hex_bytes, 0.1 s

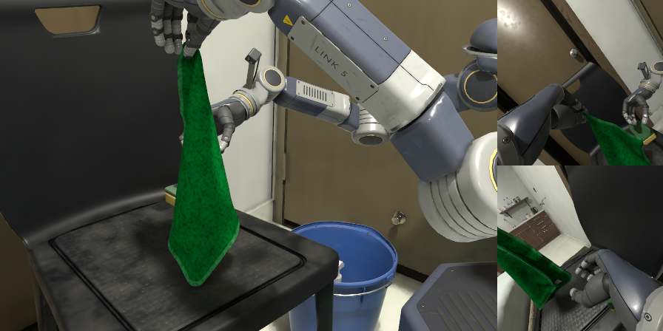R -75 319 856, 0 40 -91, -100 1 0, 31, tips 15 24 124, 21 70 125, 4 71 125, -12 69 122, -28 71 110. L -85 108 699, -31 82 49, 44 57 -69, 0, tips 14 -41 126, 22 -53 127, 3 -49 127, -12 -47 121, -27 -49 109. Camera 904, 0 38 92, 100 0 0

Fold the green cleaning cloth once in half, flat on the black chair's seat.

8767CB83F8037C27FFB7A8008008008008148008008178008007F48007FF7E3800800800800800800800FFF800800800800800800800800800800800800800800800
